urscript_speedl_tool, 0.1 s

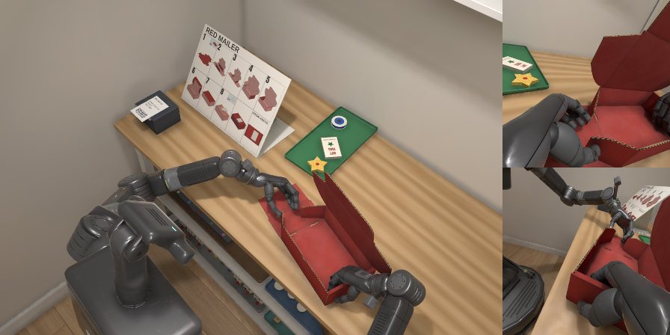R 220 1222 528, -37 92 -14, -55 -9 83, 4, tips 15 38 124, 21 57 125, 4 57 125, -12 54 120, -27 75 109. L 99 1198 798, 38 57 -73, -88 0 -47, 41, tips 15 -19 125, 21 -75 125, 4 -75 126, -13 -76 122, -27 -78 109. Base. Camera 2045, -1 78 63, 100 1 0

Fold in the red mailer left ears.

speedl(in_tool([0.000, 0.000, 0.000, 0.00, 0.00, 0.00]), a=5) # right
rq_move(255) # right
set_thumb([0.000, 0.000, 0.000]) # right
set_index([0.000, 0.000, 0.000]) # right
set_middle([0.000, 0.000, 0.000]) # right
set_ring([0.000, 0.000, 0.000]) # right
set_little([0.000, 0.000, 0.000]) # right
speedl(in_tool([0.024, -0.057, 0.039, 0.00, 0.00, 0.00]), a=5) # left
rq_move(143) # left
set_thumb([-0.002, 0.010, -0.001]) # left
set_index([0.000, 0.000, 0.000]) # left
set_middle([0.000, 0.000, 0.000]) # left
set_ring([0.000, 0.000, 0.000]) # left
set_little([0.000, 0.000, 0.000]) # left
set_base([0.000, 0.000, 0.00])
